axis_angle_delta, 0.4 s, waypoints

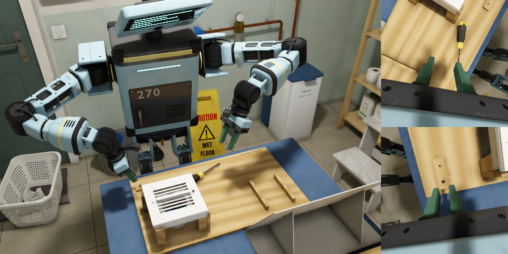R 355 -170 86, -2 34 -94, 100 7 0, 19. L 389 190 196, 14 -39 -91, -94 -35 1, 40. Base. Camera 1322 -148 988, -79 17 -59, 24 97 -3

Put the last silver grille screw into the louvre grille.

right position: -0.5 1.5 -5.2; rotation: -0.68 0.73 -0.08 0.5
left position: 0.0 0.0 0.0
base: 0.0 0.0 0.0
